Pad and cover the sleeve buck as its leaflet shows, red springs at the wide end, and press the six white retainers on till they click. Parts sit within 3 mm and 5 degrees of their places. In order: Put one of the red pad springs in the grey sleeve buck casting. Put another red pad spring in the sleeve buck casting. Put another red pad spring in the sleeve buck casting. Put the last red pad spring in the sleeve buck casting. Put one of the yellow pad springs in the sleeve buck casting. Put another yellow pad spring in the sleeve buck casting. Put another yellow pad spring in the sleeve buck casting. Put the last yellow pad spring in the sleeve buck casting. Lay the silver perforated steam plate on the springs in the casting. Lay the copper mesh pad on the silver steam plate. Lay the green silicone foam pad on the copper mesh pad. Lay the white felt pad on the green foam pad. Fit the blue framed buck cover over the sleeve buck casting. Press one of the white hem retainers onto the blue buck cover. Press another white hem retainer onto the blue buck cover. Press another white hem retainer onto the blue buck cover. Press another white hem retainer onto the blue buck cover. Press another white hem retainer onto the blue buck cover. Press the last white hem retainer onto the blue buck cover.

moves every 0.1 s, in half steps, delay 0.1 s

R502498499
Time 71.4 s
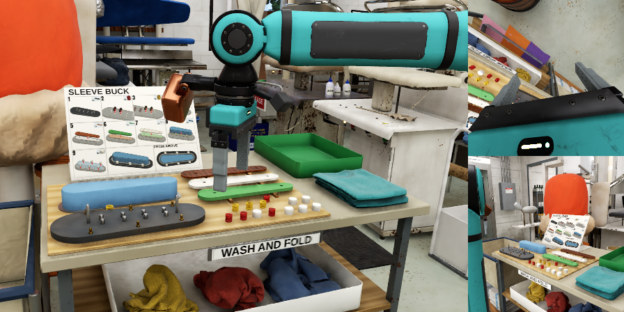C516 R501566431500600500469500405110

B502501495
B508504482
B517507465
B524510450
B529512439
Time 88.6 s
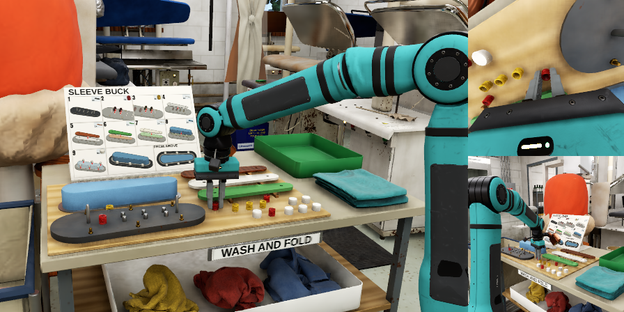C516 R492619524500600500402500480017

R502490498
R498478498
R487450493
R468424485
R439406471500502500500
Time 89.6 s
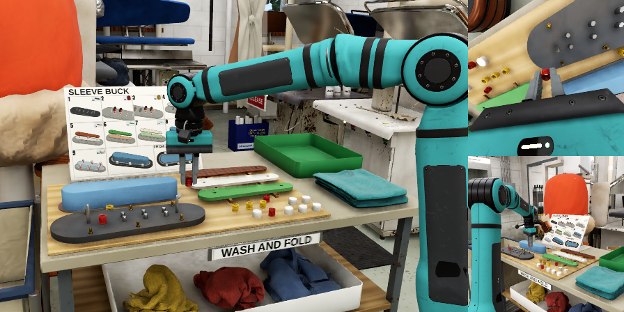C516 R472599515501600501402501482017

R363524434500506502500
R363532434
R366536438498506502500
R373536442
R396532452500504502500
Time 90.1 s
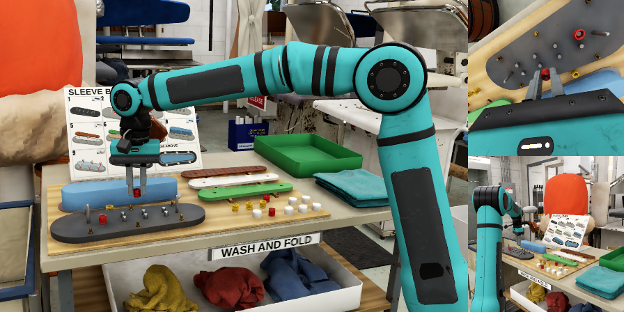C516 R443604501501600501401501486017

R420528463500504502500
R454518478
R477510489
hold
hold
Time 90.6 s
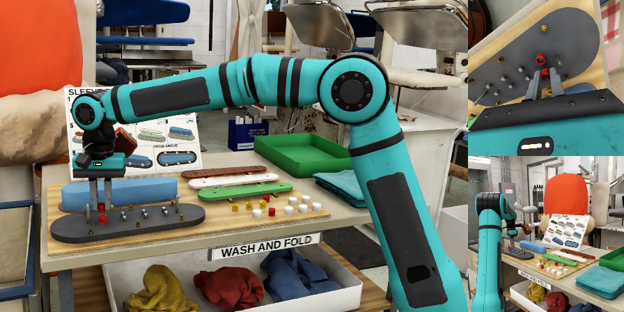C516 R426610493500600500401500489017

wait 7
R504496500
hold
hold
R504498500
R502500498
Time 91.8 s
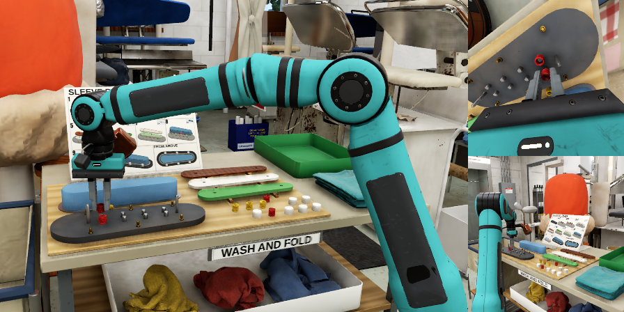C516 R426610493500600500401500489017

R502502498
R502504498
R502510500
R504514500
R502516500
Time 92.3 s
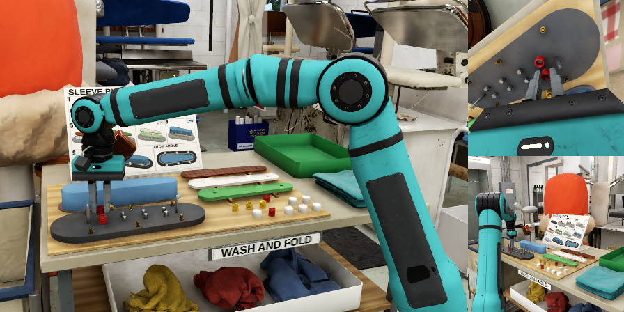C516 R426612493500600500401500489017

R502516500
R502510500
hold
hold
hold
hold
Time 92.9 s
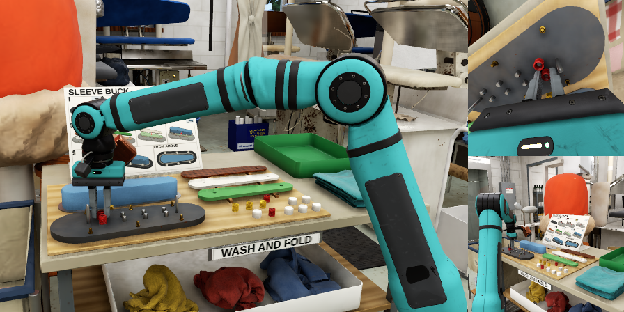C516 R426614493500600500401500489017

R504498500500500500514
R504498500500500500509
hold
R502496500
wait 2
R502492500
R502484500
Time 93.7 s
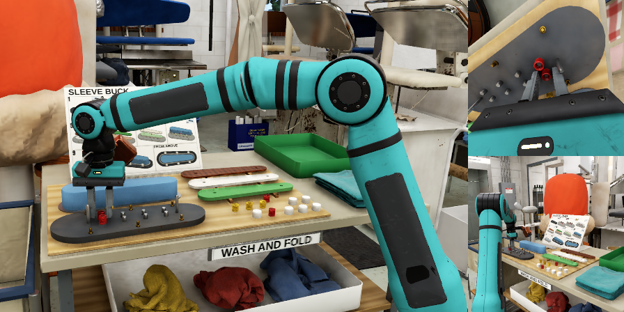C516 R426615493500600500401500489026

R502464500
R502438500
R506426501500498500500
R512430503
R531452508500492500500
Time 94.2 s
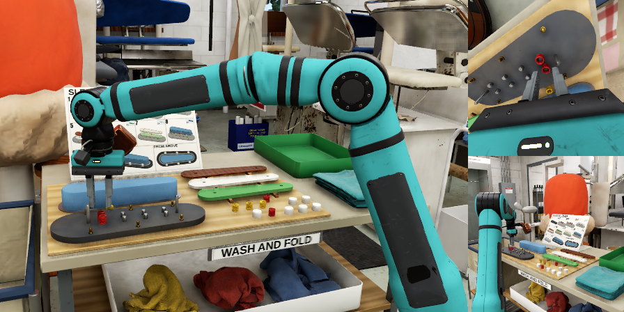C516 R426605493500600500401500488026

R559472515500486500500
R590486520500478500500
R617492526500472500500
R636496532500468500500
R646496534500466500500
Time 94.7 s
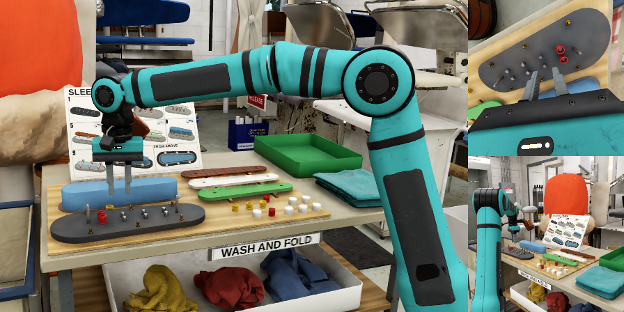C516 R439600496500600500403500477026

R648498535500466500500
R649496533500466500500
R651498533501466498500
R649496535501464498500
R649502535501464498500
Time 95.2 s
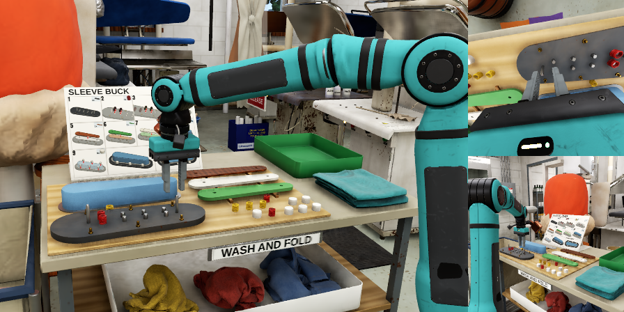C516 R471600504500600500412500453026

R648508534500464500500
R649518535500464500500
R648528534500464500500
R646538533501466498500
R642542532501468499500
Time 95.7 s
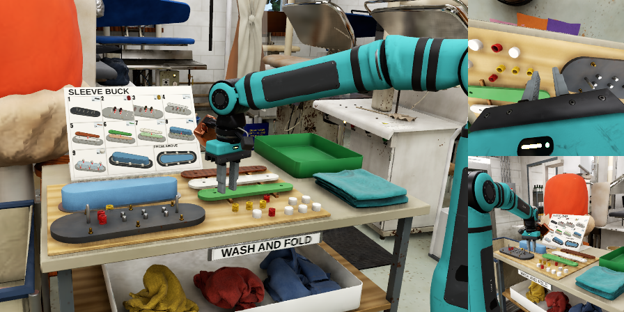C516 R503603511500600499428499431026

R624542527501472499500
R599540521502476499500
R567532514502484499500
R539520509502490499500
R518508505
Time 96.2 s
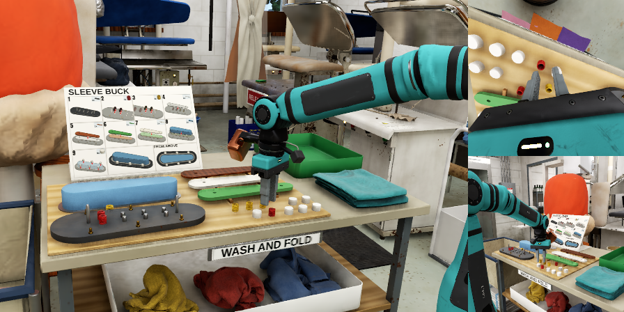C516 R527612517500600500444499417026

hold
hold
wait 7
R501500497
hold
hold
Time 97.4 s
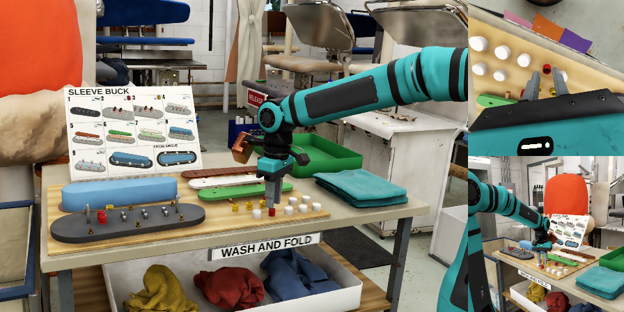C516 R530614518500600500445500416026

R501498497
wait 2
R501508497
R499518498
R499526498
R500526500
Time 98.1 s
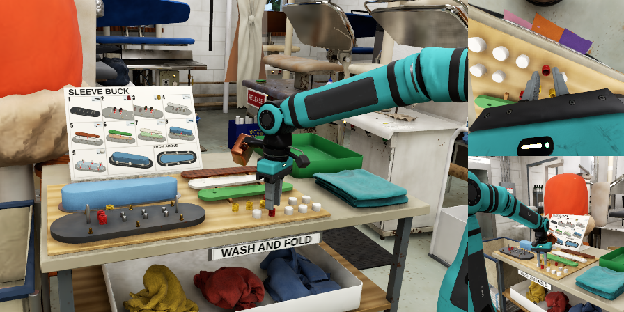C516 R529615517500600500445500416026

R502518499
R503508498500500500485
hold
hold
hold
